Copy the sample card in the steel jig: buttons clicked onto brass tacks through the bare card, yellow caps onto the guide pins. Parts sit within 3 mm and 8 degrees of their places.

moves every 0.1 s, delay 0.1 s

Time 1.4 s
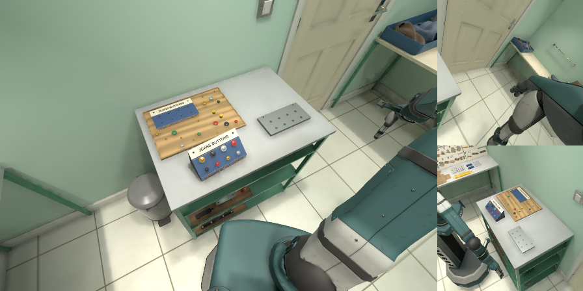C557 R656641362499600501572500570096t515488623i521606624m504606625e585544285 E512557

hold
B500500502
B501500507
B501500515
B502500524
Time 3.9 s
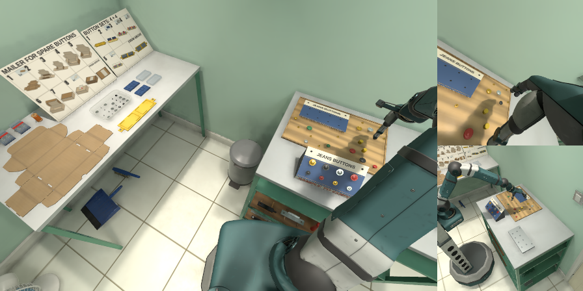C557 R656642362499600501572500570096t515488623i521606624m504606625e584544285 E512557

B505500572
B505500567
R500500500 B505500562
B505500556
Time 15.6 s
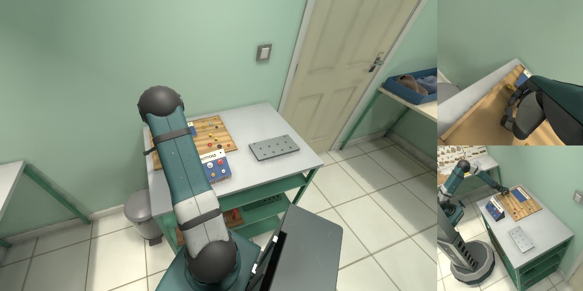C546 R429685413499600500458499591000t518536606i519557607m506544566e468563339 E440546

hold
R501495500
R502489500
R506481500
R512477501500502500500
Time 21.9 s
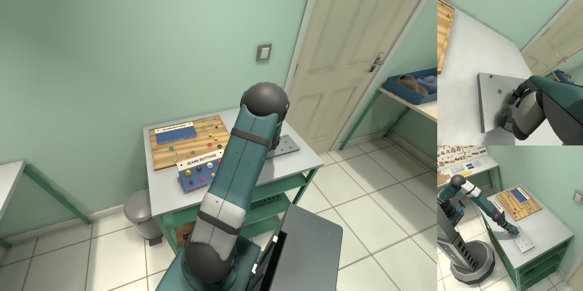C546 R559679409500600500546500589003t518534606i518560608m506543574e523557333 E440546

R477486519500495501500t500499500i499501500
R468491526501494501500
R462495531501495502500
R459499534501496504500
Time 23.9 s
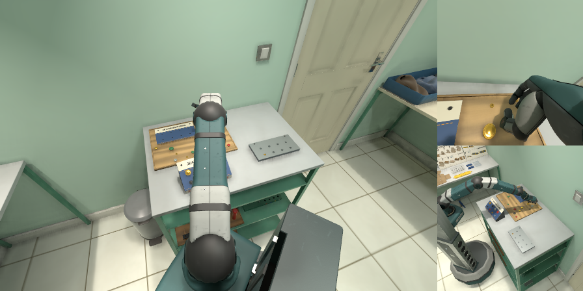C546 R483676472473596509533500594004t517533606i518561608m506543574e493590360 E440546

R493513505
hold
R499503500
hold
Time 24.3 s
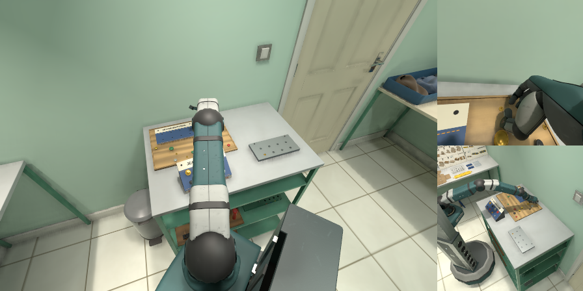C546 R480681474472596510533500595004t517533606i518561608m506543574e492594361 E440546

hold
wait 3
R496505503500499500500
R492511505500498499500
R492513505
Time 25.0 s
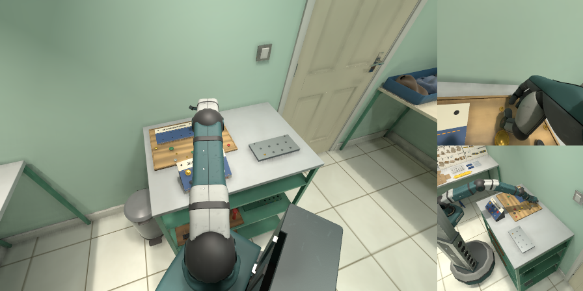C546 R479682475472596509532500595004t517533606i518561608m506543574e491597362 E440546

R495510503
R498506501
R499504500500500500500
hold
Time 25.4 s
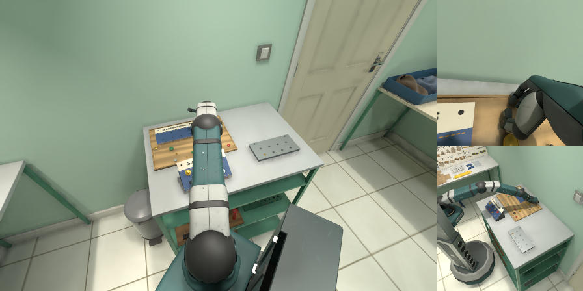C546 R478685476472596509531499595004t517533606i518561608m506543574e491600362 E440546

hold
hold
Rt500505500i500495500
hold
Ri501495500
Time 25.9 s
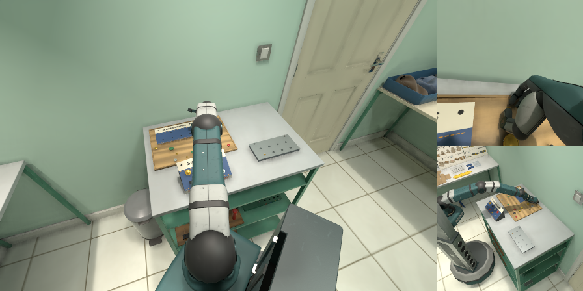C546 R478685476472596510531499595001t518535606i518559608m506543574e491600362 E440546

Ri501495500
Rt500499499i500498499
R499503500t501501498i501497497m500500497
hold
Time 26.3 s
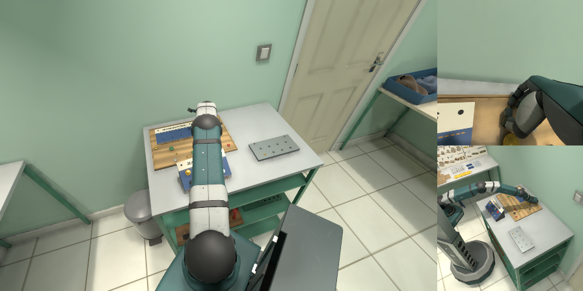C546 R478685476472596509531500595000t517535606i519557608m506543574e491600362 E440546

Rt501503499i501496499m500500497
Rm500500497
hold
Rm500500497
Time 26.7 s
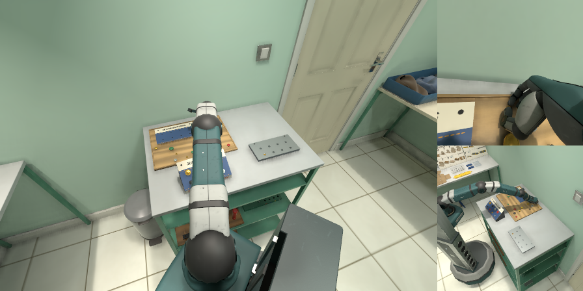C546 R478685476472596509531500595000t518535606i519556608m506543570e491600362 E440546

hold
Rm500500497
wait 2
R499497499m500501498
R500491498
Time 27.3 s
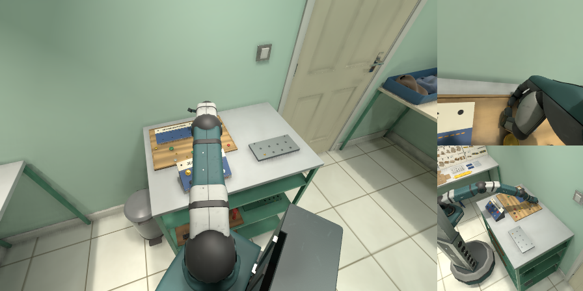C546 R478685476472596509531500595000t518535606i519556608m506543566e491600362 E440546

R505481496500501500500
R511476492500502500500t500503499i500498499m500500501
R519477486500503500500m500500502
R527482480500504500500
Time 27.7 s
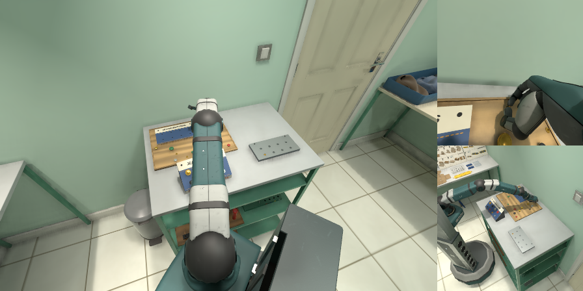C546 R480678474472596510532500595000t518535606i519556608m506544565e493590359 E440546

R536489473499505500500m500500502
R542495468499506500500
R545499466499507500500
R546500466500508500500i500497498
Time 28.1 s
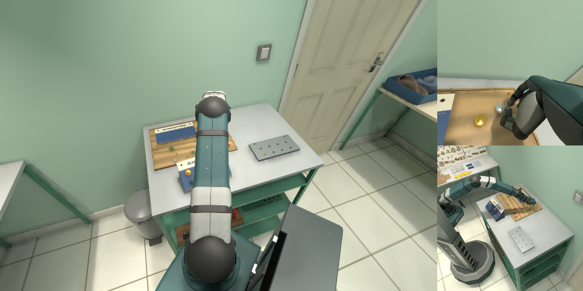C546 R495674462473596512540500592000t518535606i519556608m506544567e499575353 E440546

R547500466500508500500t500504499i501496498m500500499
R547500466499508500500t500504498
R547501466499508500500
R547501466499508500500m500500499
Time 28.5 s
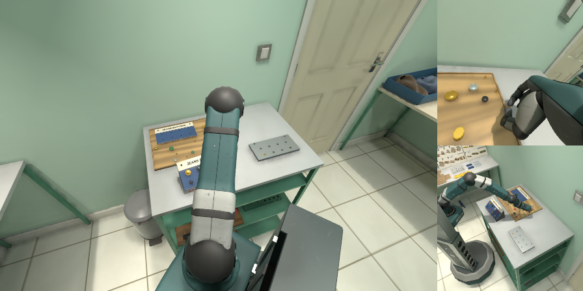C546 R514674448474595515550500587000t518535607i519556608m507544567e507567347 E440546

R547500466499509500500m500500498
R546499466500509500500
R546500465500509500500
R545501466499509500500
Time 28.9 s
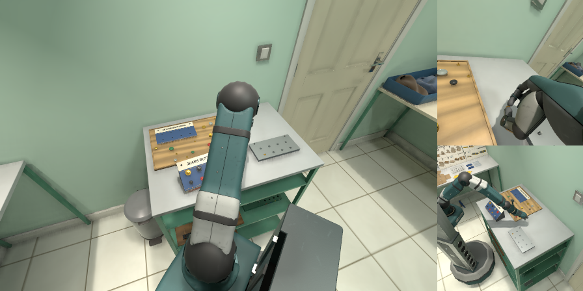C546 R533674434476595519561500579000t518535607i519556609m507544565e514561340 E440546

R543501469499509500500
R539503473499508500500
R532506477500506499500
R525510482500505499500m500500501
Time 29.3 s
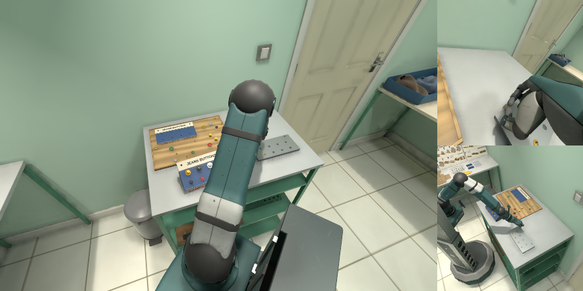C546 R549675423479595521570500571000t518535607i519556609m507544565e521558336 E440546

R517512488t500502499i500497498
R510512493499502500500m500500502
R504508497m500500502
Rt500503499
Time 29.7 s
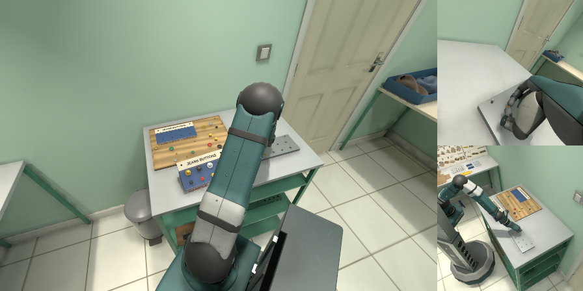C546 R555679418480596521573500569000t518535607i519556608m507544566e523560336 E440546

hold
hold
hold
R502503499
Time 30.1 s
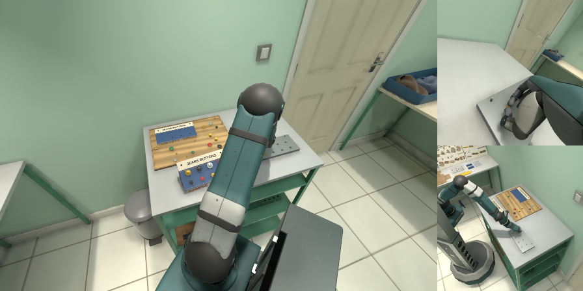C546 R555680418480596521573500569000t518535607i519556608m507544567e523560336 E440546

R503506499500501500500
R502507499
R501505500
R500503500
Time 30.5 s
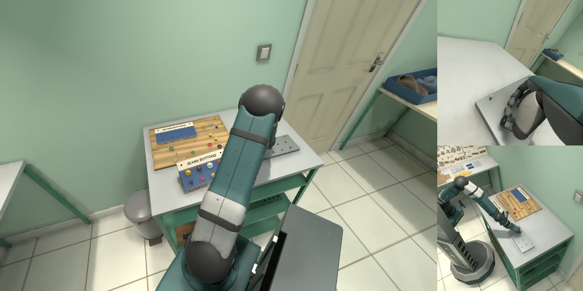C546 R556682418480596521573500568000t518535607i519556608m507544567e524562337 E440546

Rt500502499i500498499m500500501
Rt500501500i500499500m500500501
Rt500499500i500501500m500500499
Rt500497500i500503500m500500499
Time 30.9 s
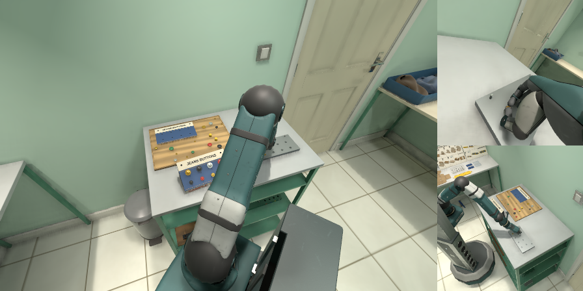C546 R556682418480596521573500568000t518535607i519556608m507544568e524562337 E440546

hold
Rt500499500i500504500m500500502
Rm500500505
R501500501m500500506
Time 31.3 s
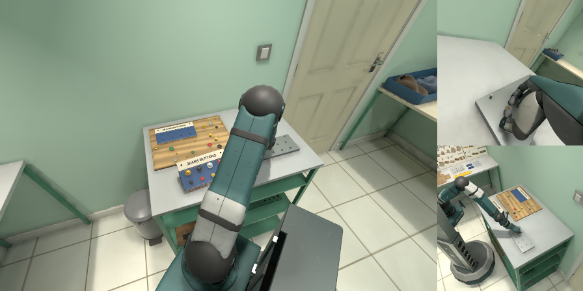C546 R556682418480596521573500568004t518533607i519560608m507544568e524562337 E440546

R503500502
R503500503m500500503
R503500503
hold
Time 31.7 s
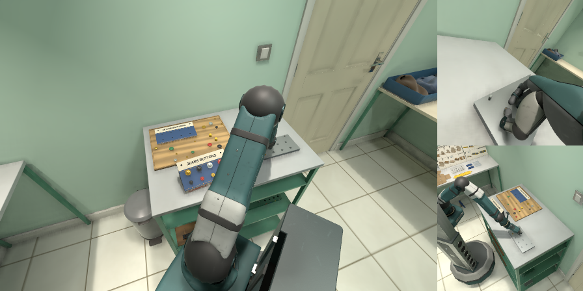C546 R557682419480596521573500568004t518533607i519561608m507544573e525563338 E440546

hold
Rt500501499
hold
hold
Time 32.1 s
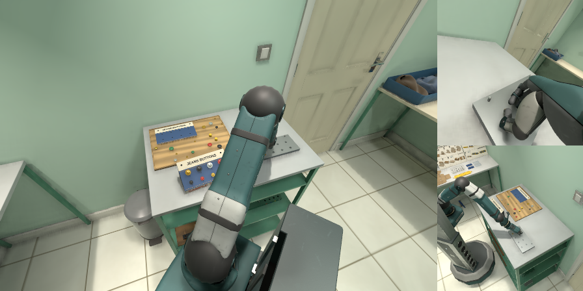C546 R557682419480596521573500568004t518533607i519561608m507544574e525563338 E440546

Rt500501500
hold
hold
hold
